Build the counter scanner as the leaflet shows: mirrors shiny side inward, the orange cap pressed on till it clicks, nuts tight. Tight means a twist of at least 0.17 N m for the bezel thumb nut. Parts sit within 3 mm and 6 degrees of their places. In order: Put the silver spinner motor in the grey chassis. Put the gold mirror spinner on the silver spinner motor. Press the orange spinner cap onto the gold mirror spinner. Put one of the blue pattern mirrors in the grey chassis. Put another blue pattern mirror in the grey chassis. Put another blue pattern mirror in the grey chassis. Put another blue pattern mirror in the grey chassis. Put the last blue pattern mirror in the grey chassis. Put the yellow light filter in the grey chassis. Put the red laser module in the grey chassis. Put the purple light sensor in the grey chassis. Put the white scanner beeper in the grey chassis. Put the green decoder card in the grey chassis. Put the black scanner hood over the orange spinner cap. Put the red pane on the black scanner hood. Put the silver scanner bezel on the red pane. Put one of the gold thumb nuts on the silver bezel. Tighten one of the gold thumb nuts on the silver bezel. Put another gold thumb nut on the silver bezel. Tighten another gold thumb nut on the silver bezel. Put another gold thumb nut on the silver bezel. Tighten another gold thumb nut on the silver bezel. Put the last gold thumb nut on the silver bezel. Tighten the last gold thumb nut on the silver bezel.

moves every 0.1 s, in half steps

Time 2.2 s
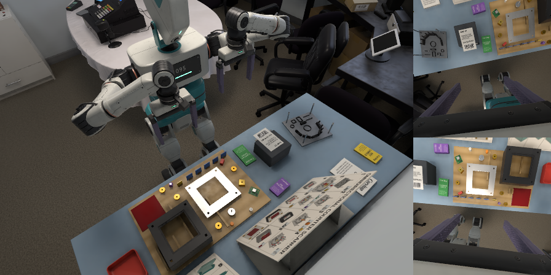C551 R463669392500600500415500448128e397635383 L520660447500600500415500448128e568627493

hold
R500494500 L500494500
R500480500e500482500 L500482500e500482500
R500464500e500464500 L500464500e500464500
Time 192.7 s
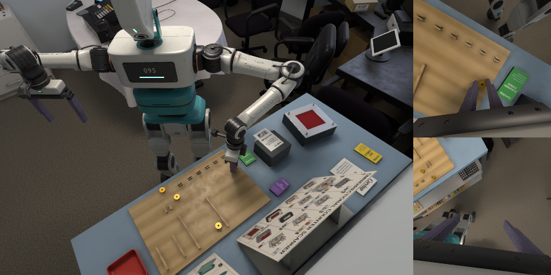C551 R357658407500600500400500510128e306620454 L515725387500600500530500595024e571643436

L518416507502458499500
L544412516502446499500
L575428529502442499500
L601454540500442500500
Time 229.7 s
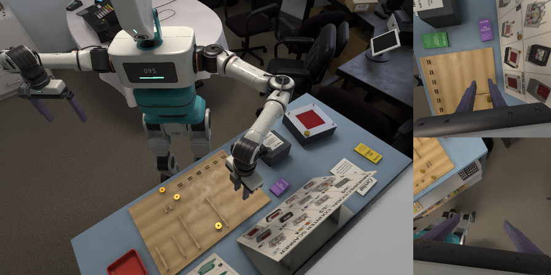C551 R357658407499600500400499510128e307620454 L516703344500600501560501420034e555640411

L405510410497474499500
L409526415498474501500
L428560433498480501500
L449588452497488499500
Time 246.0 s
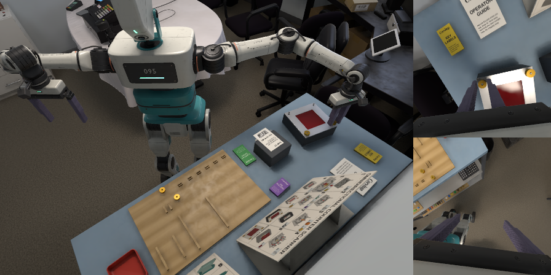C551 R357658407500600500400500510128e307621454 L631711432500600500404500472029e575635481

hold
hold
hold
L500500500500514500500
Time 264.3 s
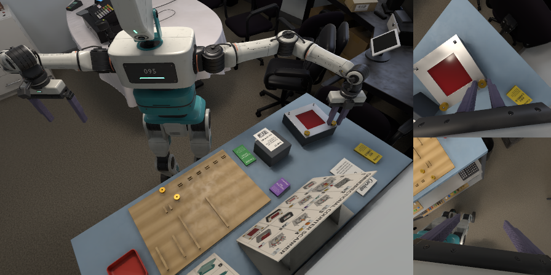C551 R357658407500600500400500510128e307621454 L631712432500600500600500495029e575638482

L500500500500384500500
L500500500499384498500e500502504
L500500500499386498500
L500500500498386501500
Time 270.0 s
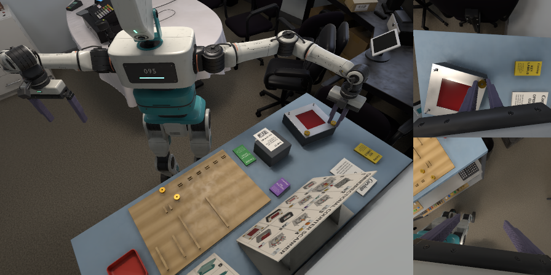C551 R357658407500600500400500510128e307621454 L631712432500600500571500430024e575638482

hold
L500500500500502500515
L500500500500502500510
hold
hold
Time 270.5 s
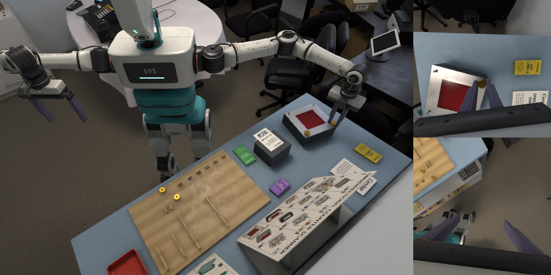C551 R357658407500600500400500510128e307621454 L631712432500600500571500429032e575638482

hold
hold
L497496499
L495478498500498500500
L487460495500496500500
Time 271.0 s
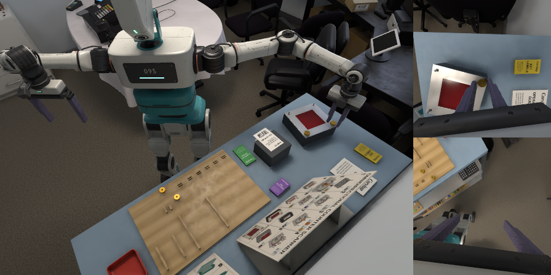C551 R357658407500600500400500510128e307621454 L630710432500600500571500429034e575638482

L450458480500494500500
L410468462500490500500e491496534
L389482454500488500500e494504527
L381494450501488502500
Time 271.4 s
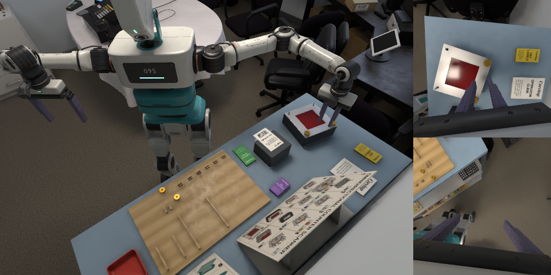C551 R357658407499600500400499510128e307620454 L617703426501600500575499433034e573637489

L379500449501488502500
L378502448501490502500
L376500448499490503500e506506482
L376500448500488504500e509510470
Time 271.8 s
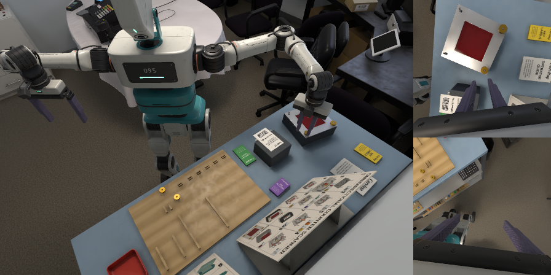C551 R357658407500600500400500510128e307620454 L587703414501600500580499440034e573636488

L378500448500488504500e512508456
L377502446499490503500
L376502448499490503500
L377500450501490502500
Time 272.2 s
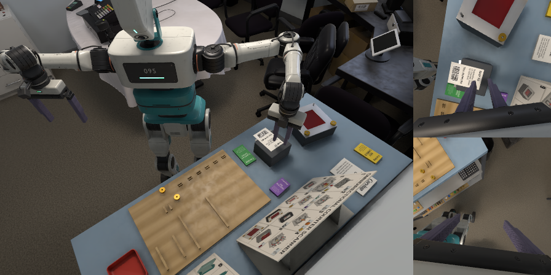C551 R357658407499600500400499510128e307620454 L561703402501600500585499447034e576637476

L379500449501490502500
L378500448499490503500
L379500449499488503500
L380500449501488502500
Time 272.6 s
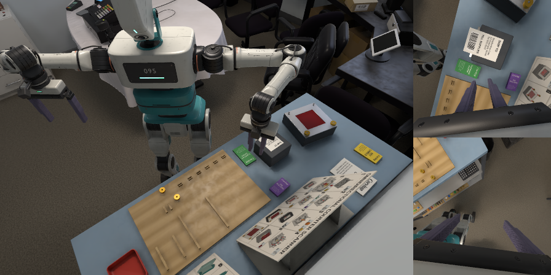C551 R357658407499600500400499510128e307620454 L534703391500600500589500454034e576639453

L380500449501490502500
L380500449498490501500e458510381
L380500449498488501500e447504386
L379498449498488501500
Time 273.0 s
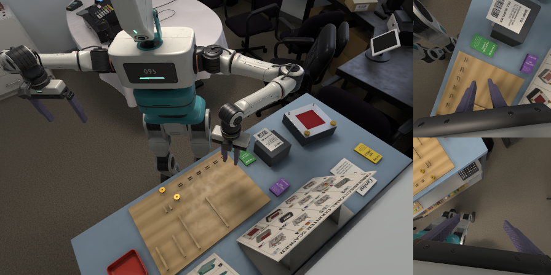C551 R357658407499600500400499510128e307621454 L508703380500600501593500462034e566641426

L379498449499490503500
L379500449499490503500
L380500449498490501500
L380502449498490501500
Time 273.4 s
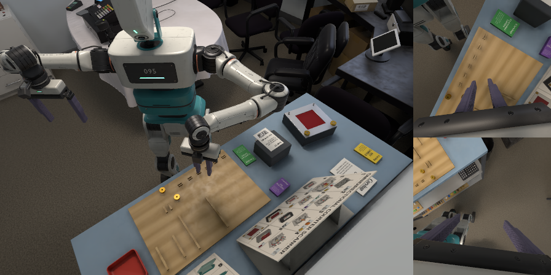C551 R357658407499600500400499510128e307621454 L481703369500600501595500470034e547643404

L381510450498488501500
L388526452498488501500e398508448
L412560461499492503500e419522467
L441586473e445538484
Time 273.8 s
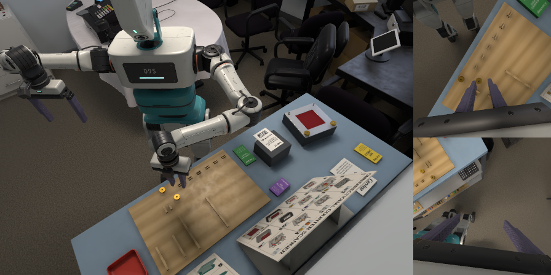C551 R357658407499600500400499510128e307620454 L457709359500600501597500477034e524645392

L470580486e472538495
L491558493e491524499
L501530497e501514502
L502510499e503504501
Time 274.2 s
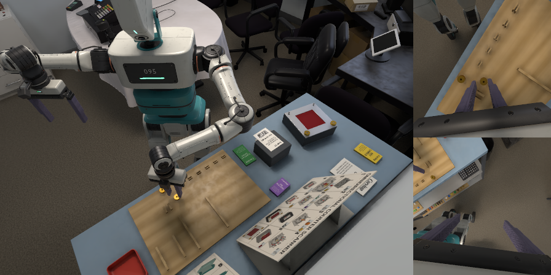C551 R357658407500600500400500510128e307621454 L453722357500600501597500477034e520651391

Le503502501
hold
hold
L506512498499494498500
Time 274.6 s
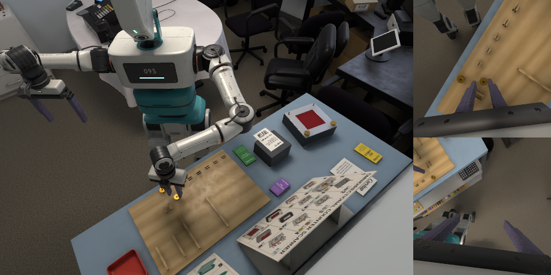C551 R357658407500600500400500510128e307621454 L453722357499600500597501477034e520651391

L507524495499492498500
L505528496500494500500
L502524499
L501514502
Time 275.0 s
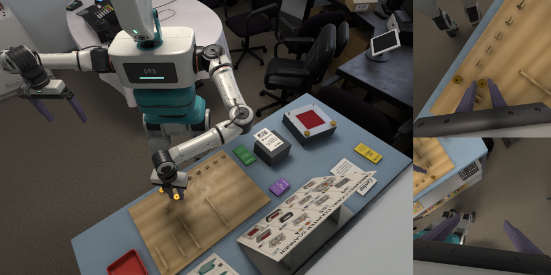C551 R357658407500600500400500510128e307621454 L454727356500600500598500482034e520654392

L500504500
hold
hold
L500500500500500500477
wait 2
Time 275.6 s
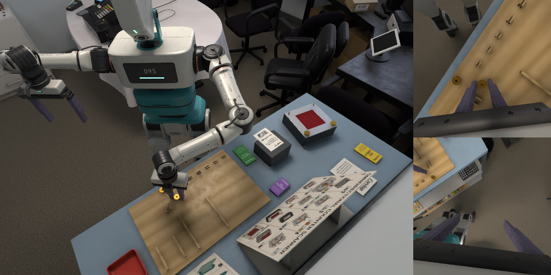C551 R357658407500600500400500510128e307621454 L454728356500600500598500482028e520654392

hold
hold
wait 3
L500492500
L500478500
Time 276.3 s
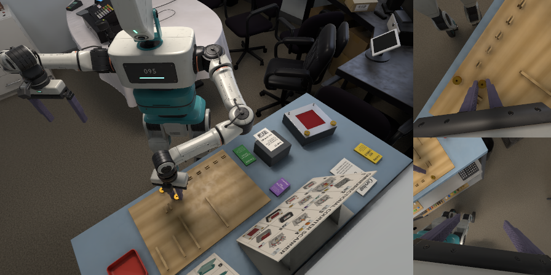C551 R357658407500600500400500510128e307621454 L454727356500600500598500482023e520654392

L500468500
L500466500
L500474500
L500486500
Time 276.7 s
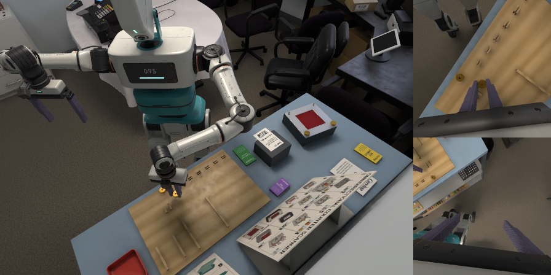C551 R357658407500600500400500510128e307621454 L454721356500600500598500482023e521651391

hold
hold
B500500501
B500500511
B500500528
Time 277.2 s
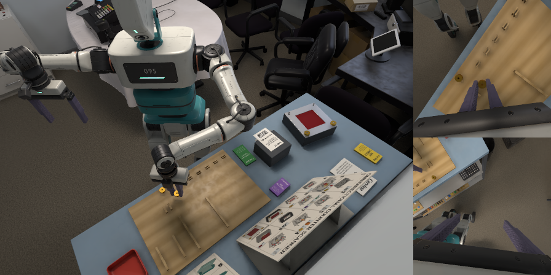C551 R358658406500600500400500507128e307621453 L457720357500600500599500484023e522650392

R504500498 L504500498 B500500544
B500500550
B500500546
B500500532
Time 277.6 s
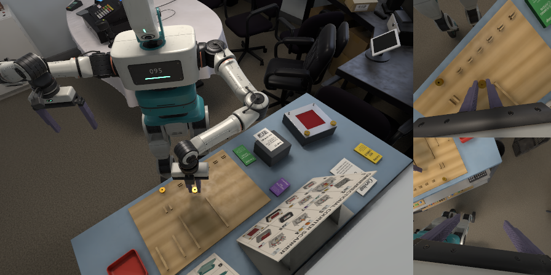C551 R371658395499600500400499493128e313621434 L475720360500600500600500498023e534650404

hold
R496500502 L496500502
hold
hold
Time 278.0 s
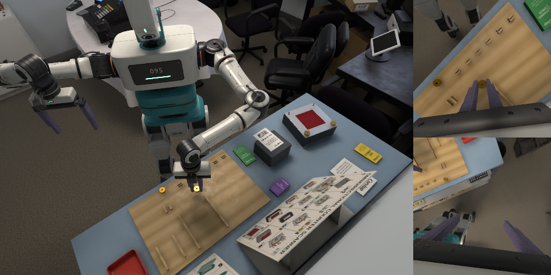C551 R371658394500600500400500493128e313621432 L476720361500600500600500499023e535650406

hold
hold
hold
L500484500500494500500
L503464503500484500500
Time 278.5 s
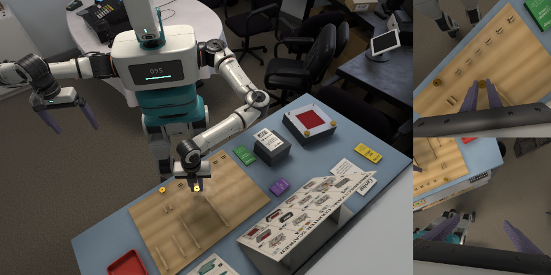C551 R371658394500600500400500493128e313621432 L476719361500600500600500501023e535650406

L516446513500468500500
L532438523500454500500
L550448535500446500500
L566466548502442499500
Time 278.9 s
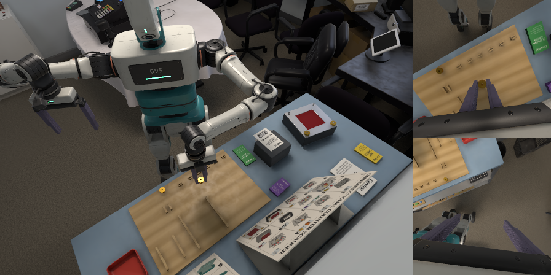C551 R371658394500600500400500493128e313621432 L482707366500600499595500532023e543645410

L584484560502440499500
L594496569503440501500
L598500573503440501500
L600500573502440499500
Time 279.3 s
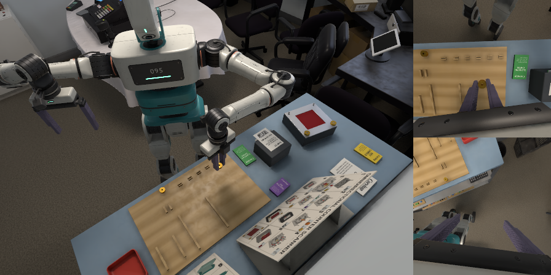C551 R371658394500600500400500493128e313621432 L499705378499600499575501566023e561645427

L600502573504440498500
L600502573504438498500
L600500573502438499500
L600500573502440499500
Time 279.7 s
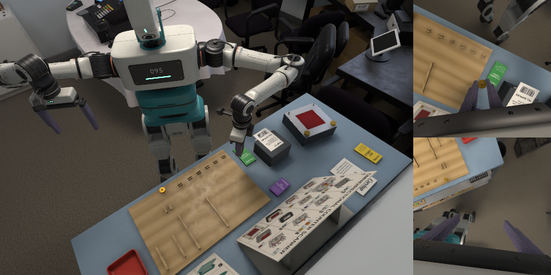C551 R371658394500600500400500493128e313621432 L521705394500600499537501593023e575643451

L600502573502440499500
L600500573502440499500
L598500573502440499500
L600500573502440499500
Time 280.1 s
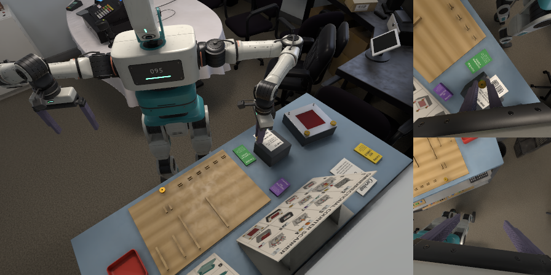C551 R371658394500600500400500493128e313621432 L546705412500600500486500599023e579639480

L600500571500440500500e484484611
L600500571500440500500e476490603
L600500571500440500500
L600500573502440499500
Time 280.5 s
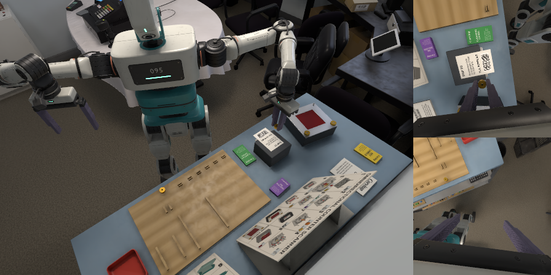C551 R371658394500600500400500493128e313621432 L568705427499600499443500582023e574636503

L600500573501440497500
L600500573501440497500e471494556
L600500573502440499500e477500542
L600498571502440499500e481498532
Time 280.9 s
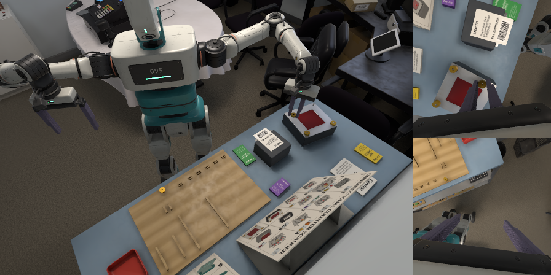C551 R371658394500600500400500493128e313621432 L590705444499600500412500548023e567634515

L598500572501440497500e484494524
L594500569501442497500e489496515
L581500559501444497500e496498506
L568504547501448497500e500500500
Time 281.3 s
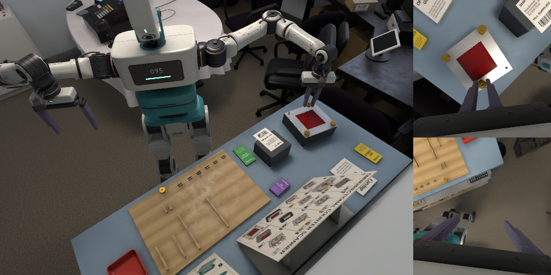C551 R371658394500600500400500493128e313621432 L610705458499600500400499505023e565633519

L552508536501466497500
L538510527
L521506513
L505502502500500500500
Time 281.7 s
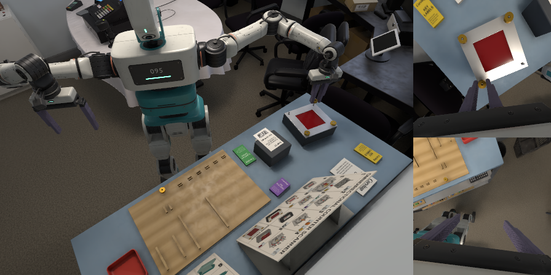C551 R371658394500600500400500493128e313621432 L618707465500600500401500490023e566633518

hold
hold
hold
hold
L499500498
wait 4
L500502500
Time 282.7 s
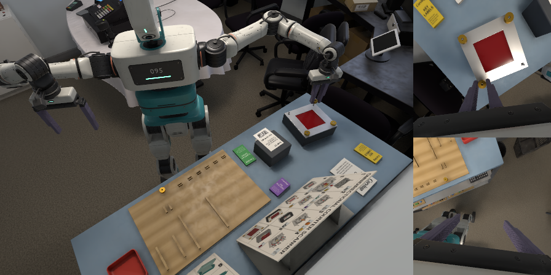C551 R371658394500600500400500493128e313621432 L618707464500600500401500489023e566633518

L501506502
L501510502
L500510500
L500510500
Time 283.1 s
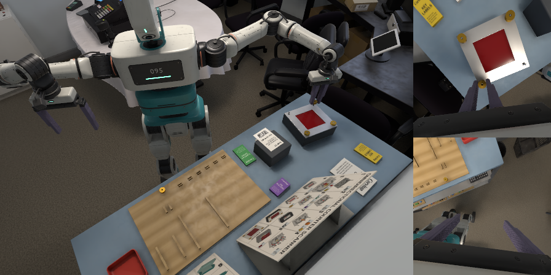C551 R371658394500600500400500493128e313621432 L618709464500600500401500489023e566634518

L500510500
L500510500
L500508500
hold
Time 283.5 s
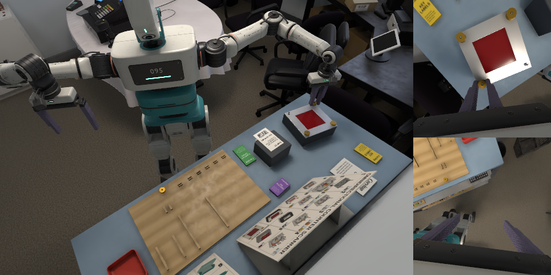C551 R371658394500600500400500493128e313621432 L618711464500600500401500489023e566634518

hold
L500502500500524500500
L500502500500552500500e502508499
L500502500500580500500
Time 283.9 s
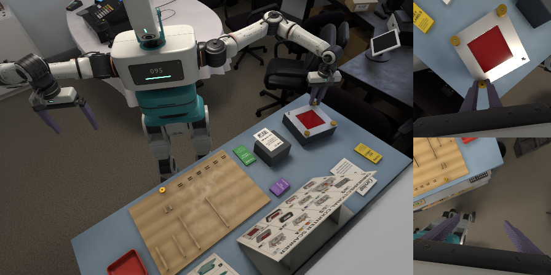C551 R371658394500600500400500493128e313621432 L618711464500600500400500508022e566634518

L500502500500602500500
L502502499500612500500e500504500
L502502499500614500500
L502502499500614500500e500506500
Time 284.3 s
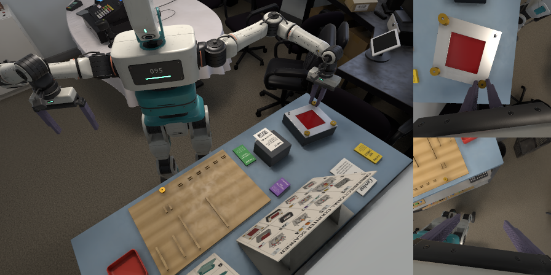C551 R371658394500600500400500493128e313621432 L618711465500600500437500578022e566635518

L502502499500614500500
L502502499500614500500e499508503
L502502499500614500500
L503502497500614500500
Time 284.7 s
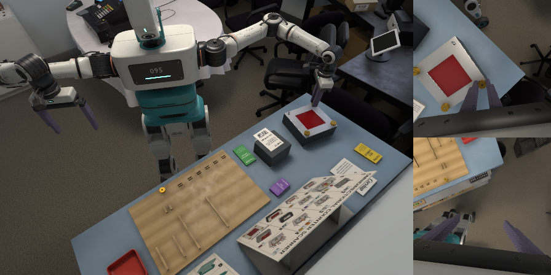C551 R371658394500600500400500493128e313620432 L618711465500600500508500600022e566636518

L503502497500614500500e500508500
L503502497500612500500
L503502497498614501500
L503504497498614501500e500502500
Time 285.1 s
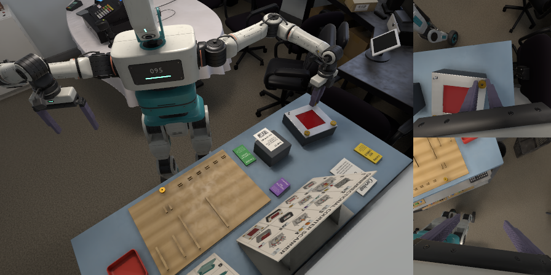C551 R371658394500600500400500493128e313621432 L618711465500600500587500550022e566636518

L502504495499614498500
L500504496499614498500e499508503
L500504496498614501500
L500504496498614501500
